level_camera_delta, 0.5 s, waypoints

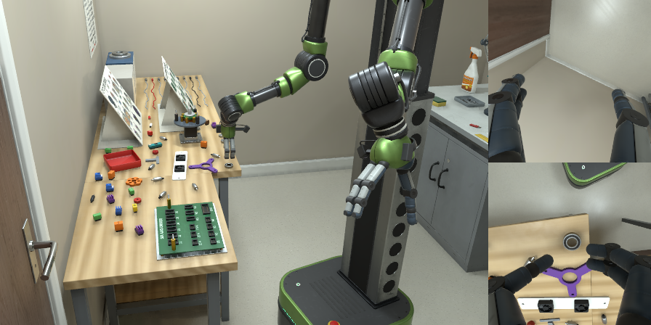R -58 805 1737, -1 100 0, 15 0 -99, 44, tips 0 -31 130, 12 30 131, -12 30 131. L 264 470 763, -15 88 -45, 87 33 35, 126, tips 0 75 145, 12 -74 147, -12 -74 147. Base. Camera 1654, 0 43 90, 100 -1 0

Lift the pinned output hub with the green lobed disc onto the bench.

R499497500500500500516t500488510i500511509m500511509 L500500500500500500500 B500500500
